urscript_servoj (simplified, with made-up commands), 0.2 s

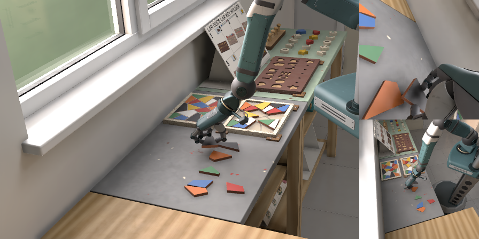R joints -53 51 115 -24 -20, 372 426 31, 20 -7 -98, 35 94 0, 21, tips 16 22 106, 17 72 107, 6 44 67. Torso joints 661. Base. Camera -1030 974 866, 85 -28 -44, -34 -94 -8
servoj([-0.9335, 0.8817, 2.0084, -0.4272, -0.3515])
rq_move(199)
set_thumb([0.016, 0.022, 0.106])
set_index([0.017, 0.072, 0.107])
set_middle([0.006, 0.044, 0.067])
set_torso([0.661])
set_base([0.000, 0.000, 0.0000])

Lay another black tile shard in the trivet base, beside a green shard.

servoj([-0.8820, 0.8655, 2.0653, -0.4675, -0.3578])
rq_move(209)
set_thumb([0.016, 0.024, 0.105])
set_index([0.017, 0.069, 0.107])
